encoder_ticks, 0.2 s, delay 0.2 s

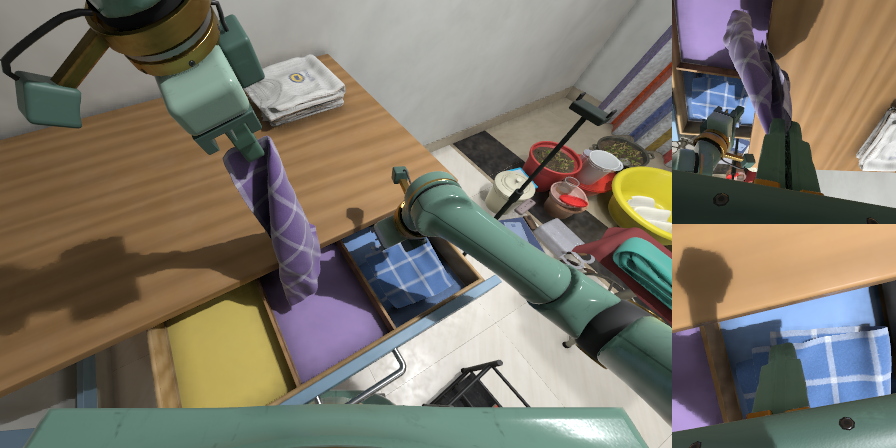R joints 40 29 -50 116 70 -113 -113, 465 -110 770, 30 16 -94, 46 -89 0, 0. L joints 110 34 -69 127 140 -125 75, 406 94 1071, 25 -11 -96, 87 46 17, 2. Torso joints 254. Base. Head 0 57. Camera 172 0 1275, 54 0 -84, 0 -100 0
2506,2377,1480,3370,2840,765,763,0,3300,2433,1260,3487,3646,621,2896,2,254,0,0,2048,2047,2698

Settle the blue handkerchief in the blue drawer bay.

2495,2356,1465,3317,2780,829,715,0,3381,2446,1256,3356,3717,539,2813,1,254,0,0,2048,2047,2698
